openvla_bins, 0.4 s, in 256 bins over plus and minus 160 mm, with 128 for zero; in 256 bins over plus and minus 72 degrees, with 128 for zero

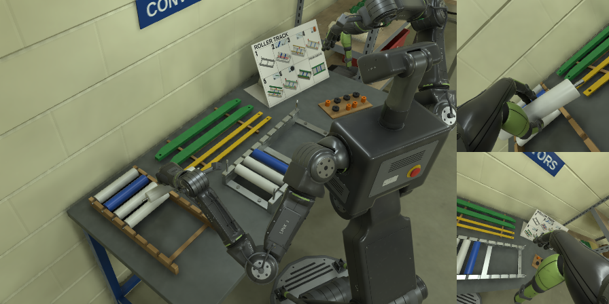R 333 -295 1213, 0 72 70, -43 -63 65, 96, tips 15 -12 123, 21 106 124, 4 106 125, -13 107 122, -28 104 102. L -187 105 1313, -21 51 83, 61 73 -30, 31, tips 15 -23 124, 24 -69 126, 6 -70 125, -10 -42 56, -22 -42 51. Base. Camera 1156, 0 -72 -70

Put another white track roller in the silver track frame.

128 128 128 128 128 128 255 128 128 128 128 128 128 128 128 128 128 128 128 128 128 128 195 98 157 121 153 146 45 128 128 128 128 128 128 128 128 128 128 128 128 128 128 128 128 128 128
